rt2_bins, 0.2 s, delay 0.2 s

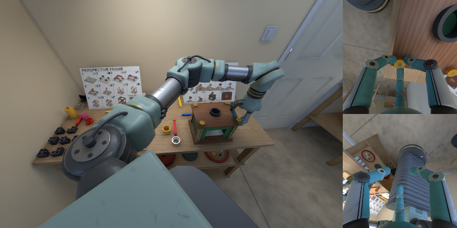R 336 -428 322, 0 29 -96, -100 0 0, 49, tips 0 -33 147, 28 16 147, -28 16 146. L 587 139 180, 0 0 -100, -13 99 0, 20, tips 0 18 145, 15 -8 146, -16 -8 146. Base. Head 50 45. Camera 78 61 608, 45 54 -71, 77 -64 0

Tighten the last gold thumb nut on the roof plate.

0 128 128 128 128 128 128 166 128 128 128 128 128 128 128 128 128 128 127 129 129 127 37 246 128 128 128 128 128 128 128 128 128 128 128 128 128 128
